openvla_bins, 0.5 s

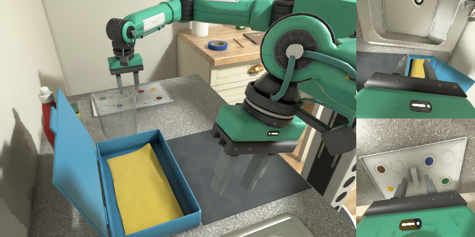R -178 -107 936, 1 82 57, -94 21 -28, 46. L 84 97 386, -24 86 46, -91 -3 -42, 44. Base. Camera 485, -2 -82 -57

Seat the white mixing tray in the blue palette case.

129 145 141 128 128 128 84 128 128 128 128 128 128 102 128 128 128
